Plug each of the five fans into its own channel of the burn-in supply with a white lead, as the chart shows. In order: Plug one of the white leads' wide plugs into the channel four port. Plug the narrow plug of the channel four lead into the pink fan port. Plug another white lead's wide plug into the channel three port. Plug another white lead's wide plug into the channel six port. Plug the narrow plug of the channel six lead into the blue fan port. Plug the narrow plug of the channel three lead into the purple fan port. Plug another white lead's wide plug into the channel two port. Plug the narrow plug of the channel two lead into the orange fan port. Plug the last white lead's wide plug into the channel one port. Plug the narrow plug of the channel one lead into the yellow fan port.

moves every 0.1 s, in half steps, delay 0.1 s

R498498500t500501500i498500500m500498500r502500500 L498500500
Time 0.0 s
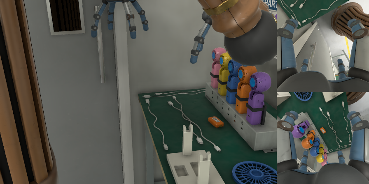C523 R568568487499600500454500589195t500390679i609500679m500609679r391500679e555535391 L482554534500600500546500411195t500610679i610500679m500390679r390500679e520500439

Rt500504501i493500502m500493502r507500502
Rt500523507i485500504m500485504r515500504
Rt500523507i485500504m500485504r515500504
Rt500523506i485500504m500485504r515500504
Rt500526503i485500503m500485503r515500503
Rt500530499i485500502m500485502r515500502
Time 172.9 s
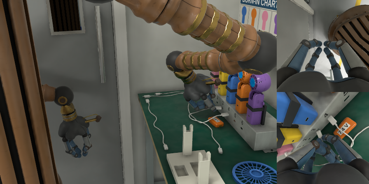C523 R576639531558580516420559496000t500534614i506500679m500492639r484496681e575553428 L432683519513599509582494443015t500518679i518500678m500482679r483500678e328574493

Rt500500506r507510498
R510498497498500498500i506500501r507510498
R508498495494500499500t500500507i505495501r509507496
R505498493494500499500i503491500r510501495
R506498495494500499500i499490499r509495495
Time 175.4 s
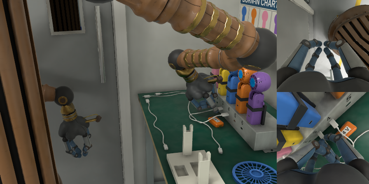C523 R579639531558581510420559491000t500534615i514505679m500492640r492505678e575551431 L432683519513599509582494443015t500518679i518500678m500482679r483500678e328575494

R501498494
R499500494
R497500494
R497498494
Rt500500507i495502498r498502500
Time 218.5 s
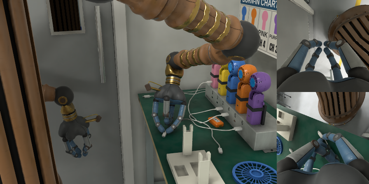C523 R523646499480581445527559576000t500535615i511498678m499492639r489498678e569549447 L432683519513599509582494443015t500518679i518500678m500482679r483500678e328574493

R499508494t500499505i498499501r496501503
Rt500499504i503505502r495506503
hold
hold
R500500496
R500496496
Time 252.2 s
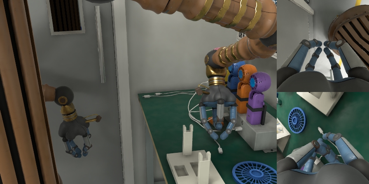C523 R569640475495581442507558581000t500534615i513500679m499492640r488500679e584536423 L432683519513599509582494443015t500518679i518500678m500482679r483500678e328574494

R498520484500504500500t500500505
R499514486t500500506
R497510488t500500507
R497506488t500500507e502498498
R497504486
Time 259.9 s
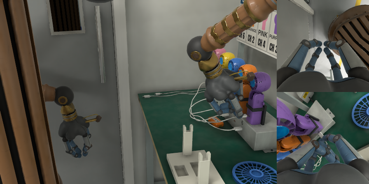C523 R585620478553585506416553489000t500534614i509503677m499491639r492503677e593493409 L432683519513599509582494443015t500518679i518500678m500482679r483500678e328574493

R500500500
R500502500
R500504500
R500502500
R500502500
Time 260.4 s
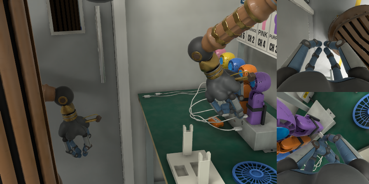C523 R586621478553585506416553489000t500534615i509503677m499492640r492503677e593494409 L432683519513599509582494443015t500518679i518500678m500482679r483500678e328574493

R500502500
R500502502e502508496
R500502502e503518488
R502500500e502522484
R504498498e502520482
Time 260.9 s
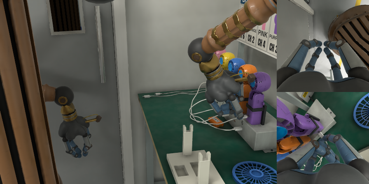C523 R586621479552585506416553490000t500534614i509504677m499491639r492503677e594496408 L432683519513599509582494443015t500518679i518500678m500482679r483500678e328574494

R504496498e502510484
R506496497
R504496498
hold
hold
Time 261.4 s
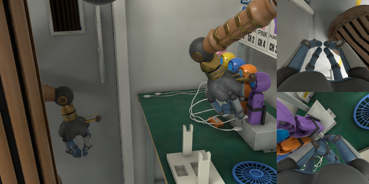C523 R586621479552585506416553489000t500534615i509505677m499492640r492505677e594498405 L432682519513599509582494443015t500518679i518500678m500482679r483500678e328575493

hold
hold
R502498498
R504496498
R506496499
R506498499
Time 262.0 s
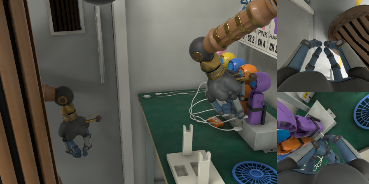C523 R587621479552585506416553489000t500534615i509505677m499492640r492505677e594498404 L432683519513599509582494443015t500518679i518500678m500482679r483500678e328575494

R508500499
R508500499
R508500499
hold
hold
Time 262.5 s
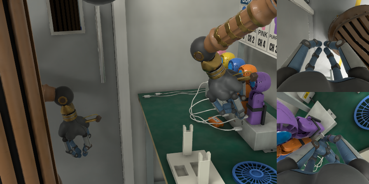C523 R587621479552585506416552489000t500534614i509507677m499491639r492506677e594498404 L432683519513599509582494443015t500518679i518500678m500482679r483500678e328575494

hold
hold
Rt500500505i506500501r494500501
Ri506501501r494501501
Ri506502501r494502501
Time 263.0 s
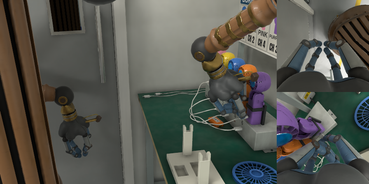C523 R588621479552585506416553490000t500534615i509505677m499492640r492504676e594498404 L432683519513599509582494443015t500518679i518500678m500482679r483500678e328575494

Ri506499501r494500501
Rt500500506i506497501r494498501
Ri506496501r494496501
Rt500500507i506496501r493496501
Rr495497501
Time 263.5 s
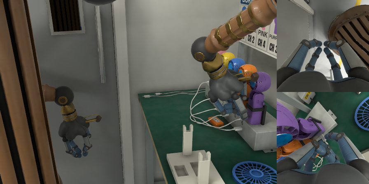C523 R588621479553585506416553490000t500534614i518504678m499491639r483504678e594498404 L432683519513599509582494443015t500518679i518500678m500482679r483500678e328575493

Ri502498500
Rt500499505
Rt500499504
Rr500499500
Rt500500505
Rt500500506i501499500
R498498500t500500507
hold
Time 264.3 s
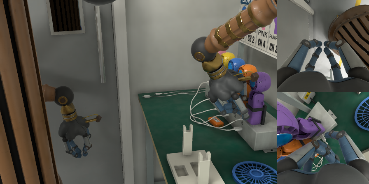C523 R588621479553585506416553489000t500534614i522500679m499491639r478500679e594498404 L432683519513599509582494443015t500518679i518500678m500482679r483500678e328575493

hold
Rt500500507
Rt500500504
Rt500499504
R496500498500500496500
R490502497501502490500t500500505
R488504497503504488500t500500506
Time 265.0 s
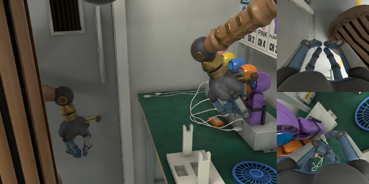C523 R588621479553585506416553490000t500534614i523500679m499492640r478500679e594498405 L432683519513599509582494443015t500518679i518500678m500482679r483500678e328575493

R488504499502506486500t500500507
R488506499500506484500t500500507
R488510499501508486500
R492512501501508486500
R492512501501508486500t500499504
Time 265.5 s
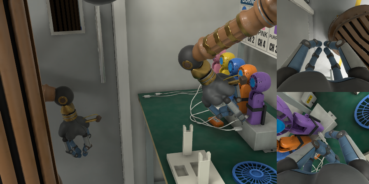C523 R585622479564577504423564495000t500534615i523500679m499492640r478500679e593505412 L432683519513599509582494443015t500518679i518500678m500482679r483500678e328575493

R494508501501508490500
R496504498
Rt500500505
Rt500500506
Rt500500507
R500500500500500496500t500500507
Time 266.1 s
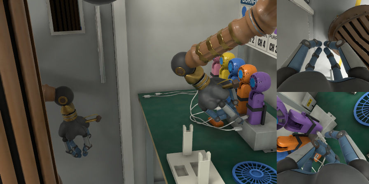C523 R584624479569572501428569499000t500534614i523500679m499491639r478500679e592511417 L432683519513599509582494443015t500518679i518500678m500482679r483500678e328575493

R500504502499502492500
R500508502501504488500
R500508502501506486500t500499504
R498506502500506484500
R498506502499504486500
